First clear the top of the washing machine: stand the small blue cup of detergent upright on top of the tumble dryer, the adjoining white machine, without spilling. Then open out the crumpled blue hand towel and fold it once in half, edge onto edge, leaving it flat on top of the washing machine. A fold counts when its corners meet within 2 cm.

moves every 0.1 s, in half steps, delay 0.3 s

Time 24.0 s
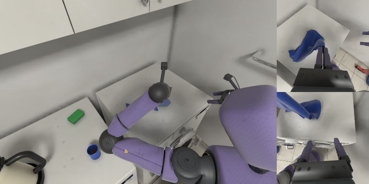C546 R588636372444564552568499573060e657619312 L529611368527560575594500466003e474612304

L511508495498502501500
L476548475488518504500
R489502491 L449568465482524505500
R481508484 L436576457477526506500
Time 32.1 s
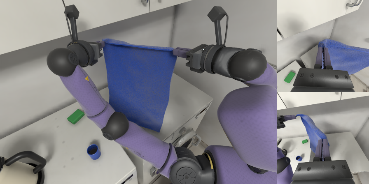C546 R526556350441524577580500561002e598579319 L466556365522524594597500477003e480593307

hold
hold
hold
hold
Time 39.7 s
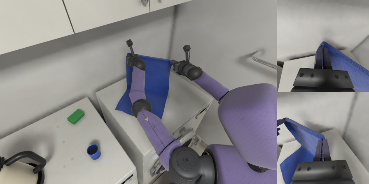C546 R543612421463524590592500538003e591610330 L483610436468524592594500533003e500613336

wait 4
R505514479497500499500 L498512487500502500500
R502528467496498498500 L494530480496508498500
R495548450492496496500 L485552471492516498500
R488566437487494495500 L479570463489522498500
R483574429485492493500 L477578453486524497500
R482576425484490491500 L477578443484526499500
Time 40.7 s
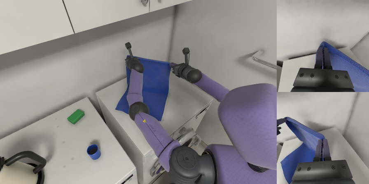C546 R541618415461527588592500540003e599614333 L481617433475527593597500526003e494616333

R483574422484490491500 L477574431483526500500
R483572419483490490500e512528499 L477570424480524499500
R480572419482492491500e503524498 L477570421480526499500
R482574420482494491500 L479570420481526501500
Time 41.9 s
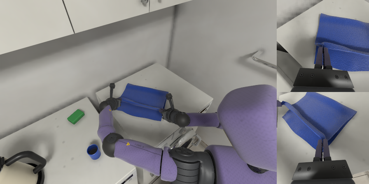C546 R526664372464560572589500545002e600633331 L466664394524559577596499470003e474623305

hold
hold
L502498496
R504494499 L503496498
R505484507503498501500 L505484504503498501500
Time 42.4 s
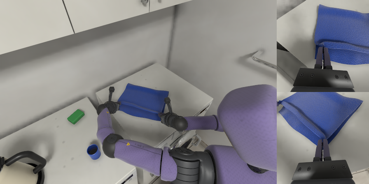C546 R526667369466562571590500543002e598635329 L465667391527561574594499466003e474624305

R507468517507498503500 L507468514507492500500
R511446534512496506500 L510448529513484498500
R515428546516494509500 L513430540518480497500
R516416555517494510500 L515418546518478497500
R515412557517494510500 L514414549519476496500
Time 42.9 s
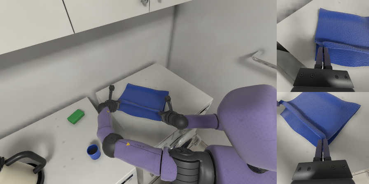C546 R526664372465560572590500544002e599634330 L466664393525560576595500469003e474624305

R518414558518494509500 L515416550520474498500
R519416560520496511500 L516420555522472500500
R523422565520502511500 L519424560522470500500
R525428568518506509500 L521428566520470501500
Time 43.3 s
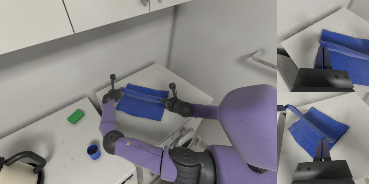C546 R529647384458549576588500548002e603627333 L468647404513549586599500485003e475621307

R526432569518508509500 L521430568519470504500
R528436568520510511500 L521432568521468505500e561486582
R527440567518510509500 L521438568521468505500
R526450562517508507500 L519448562519470504500
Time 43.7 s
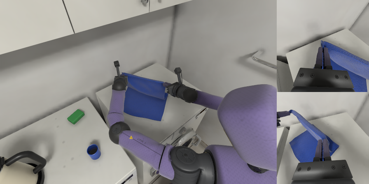C546 R533629400456534583588500547002e603619333 L473629421493533594600500508003e483621322

R525476546515508507500 L515478546514478503500
R520502530511506505500 L512508528508484502500
R514528513 L507536510504490502500
R511544498 L503554493
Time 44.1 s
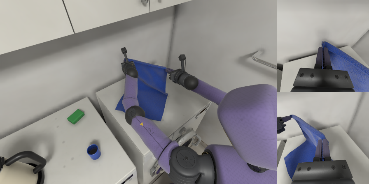C546 R538619416459521589591500542003e595615332 L478617436473520594596499528003e501616337

R508540487 L499548484e517524507
R507526485 L497532482e500520500
R509512489 L499518481e496514501
Le498506501
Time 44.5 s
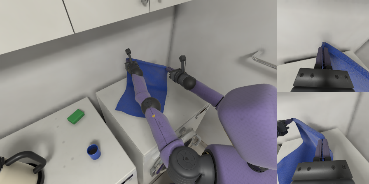C546 R539625420460518590591500541003e592618331 L479624441468517593595500532003e510616341

hold
hold
hold
hold
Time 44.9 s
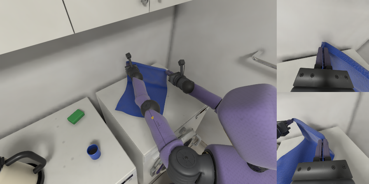C546 R538628419460518590591500541003e593621331 L479629441468518593595500532003e509619341

hold
hold
hold
hold
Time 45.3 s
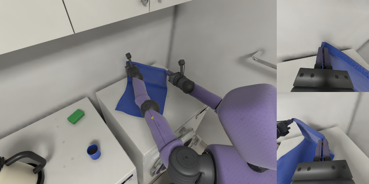C546 R539629419460518590591500541003e593621331 L479629441468518593595500532003e509619341

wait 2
R509498489
R506500481499500498500 L495502472497500499500
R504502471495500496500e521496505 L492504457494504499500
R498506451489498495500e535496508 L485506435491512497500
R494512431485494493500e540500509 L480512419485520496500
R491522424482492491500e535500505 L480524412479524498500
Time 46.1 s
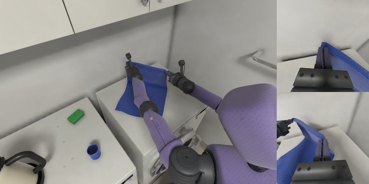C546 R538629418460518590591500541003e594621331 L479629440469519593595500532003e505621339

R489532425480492489500 L483534415476526497500
R488540430480494489500 L483542422476526497500
R486546434480494489500 L483550429474526498500
R485550435480496489500 L484554431476528500500
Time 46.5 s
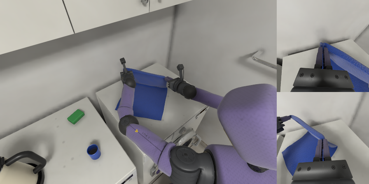C546 R535632405458529586590500544003e603621333 L475632425482529594598500519003e485624323

R485554435480498489500 L487556431478528500500
R485562435482500491500 L487562431481528501500
R486570437484502491500 L486570434482530503500
R485572440487504492500 L487572436485528503500
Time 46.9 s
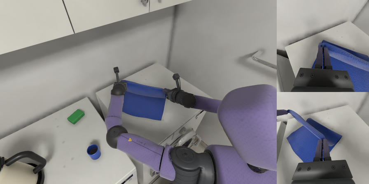C546 R531644389457546578588500548002e604625333 L470644408503547588600500496003e475621308

R486568444488504494500 L488568440485526503500
R491554455489504495500 L490554451488520504500
R496536469492504496500 L497536463492514503500
R497516482 L501518477496508501500
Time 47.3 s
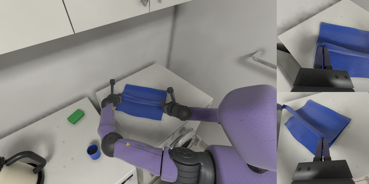C546 R527658378462556573588500547002e601631331 L466658397518556581598500478003e474621304

R502504492
L504498495500502500500
R503498498
hold
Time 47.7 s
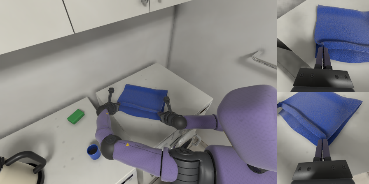C546 R525667371465561571590500545002e597635329 L464667389526561575595500468002e474623303

hold
hold
hold
L505498494
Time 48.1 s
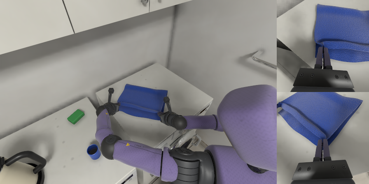C546 R525667371465561571590500545002e597635329 L464667389526561574594500467002e474623303

hold
hold
R505504494 L500502493498500501500
R507510493497500499500 L495508489
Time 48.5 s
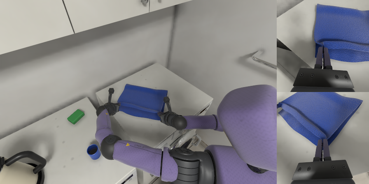C546 R525667371465561571590500545002e597635329 L465667389526561575594500467002e474623303

R509518489496500498500 L491516484497500502500
R511522488496500498500 L490520482495500503500
R511520488 L491518487497500502500
R509514492497500499500 L492512488
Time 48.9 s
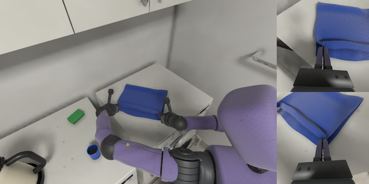C546 R526669370465562570589500545002e598636329 L464669388526562574594500467002e474623303

R508506494
Re497492502
L499500496
hold
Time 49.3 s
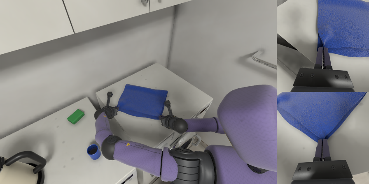C546 R527673369465564569589501545002e599638329 L462673386526564572594499466003e474624303

R503498498500500500500 L504498495500500500500
hold
R503498498 L501498497
hold
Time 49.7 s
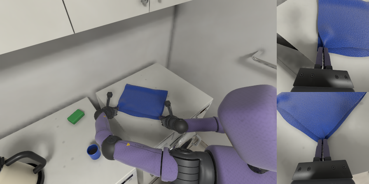C546 R527673368464564568589501545002e599637329 L462673386527564572594499466003e474624303

R505498497500500500528 L501498497501498502527
hold
hold
hold
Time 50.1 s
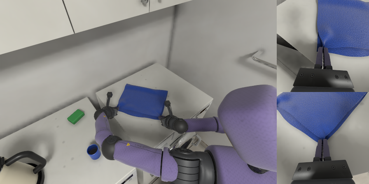C546 R526673368464563568589501546002e599637329 L462672386527563572594499466003e474624303

L504496495
R505492494501502497500 L502492492498500501500
R508486490501502497507 L499486488499500503508
R509474484 L497474482499500503500
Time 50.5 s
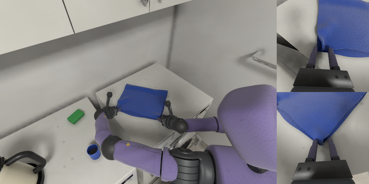C546 R527673368464564568589501546030e600637329 L462673386526563573594499466030e474624303

R512462479500500500528 L496460476498500501520
R515450475 L495448472
R515442473500500500517 L494442470500500500516
R515436473 L494438470
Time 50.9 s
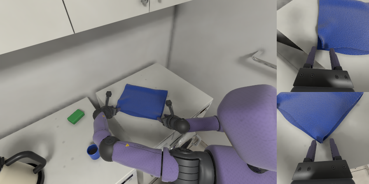C546 R528667366465564569589500545051e601635330 L460667383525565572594500467052e472619300

R513438474 L494436470
R511450478 L497448475
R509464484 L499466481
R504480492 L500482490
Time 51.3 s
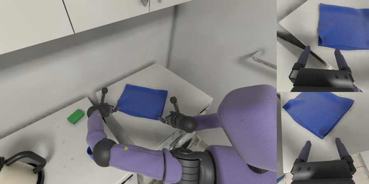C546 R531656360465564569589500545068e603631332 L458656378525565572594500467068e471613295

L502492496
hold
hold
L509508503502500499477
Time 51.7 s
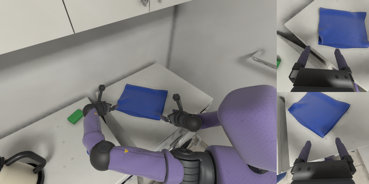C546 R532650358465564569589500545068e604627333 L458649375525565572594500467068e471608291

L518518512502500499460
L526528523501500502460
L530534530501500502460
L533538533
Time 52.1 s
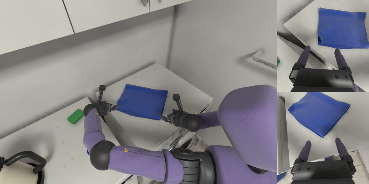C546 R532650358465564569589500545068e604627333 L459651376526564572594500467068e471609291

L530538533500500500460
L524540527500500500460
L518544522500498500464
L505544514
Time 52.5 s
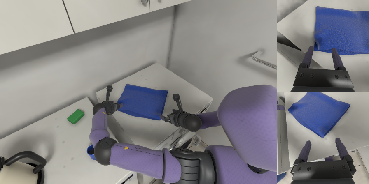C546 R532650358466564569589500545068e604627333 L465659384526564572594500466044e471614296

L491540508
L482528505
L478516503
L482508503
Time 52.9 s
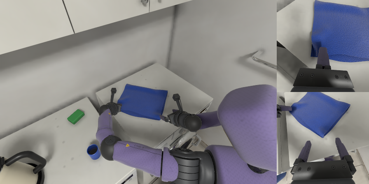C546 R532650358465564569589500545068e604627333 L466670389525565572594500467000e474624304

L490506500
L496504498501500502500
hold
hold
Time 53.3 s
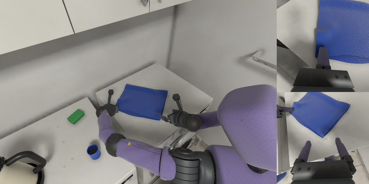C546 R532650358465564569589500545068e604627333 L462673391526564572594500467000e476628308

hold
L504500495
hold
L504502495
hold
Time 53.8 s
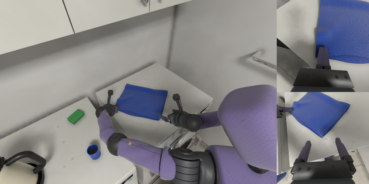C546 R532650358465564569589500545068e604627333 L462674391525564572594500467000e477629309

L504502495
hold
hold
L504488495
L503470493498500501532
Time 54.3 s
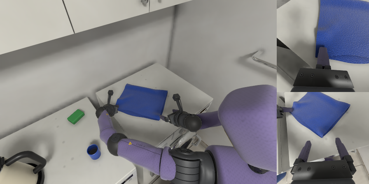C546 R532650358465564569589500545068e603627333 L462674391525564573594500467000e477629309

L499450481
R505498497 L498434465500500500540
L494426446502500499540
L490428436502500499540
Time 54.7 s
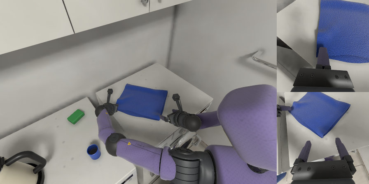C546 R532650358465564569589500545068e603627333 L461670390525565572594500467000e476628308

L491438441500502500540
L494450453
L498470472
hold
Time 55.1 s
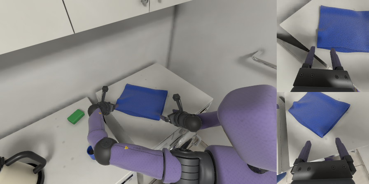C546 R532650358465564569589500545068e604627333 L459655379525564572595500467049e471614296

hold
hold
hold
hold
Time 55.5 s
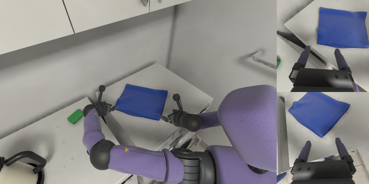C546 R532650358466564569589500545068e604627333 L458650375525565572594500467068e471607291

R502498496
hold
hold
hold
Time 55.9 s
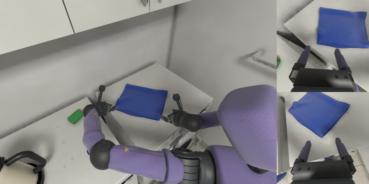C546 R532650358465564569589500545068e604627333 L458650375525565572594500467068e471607291

hold
hold
hold
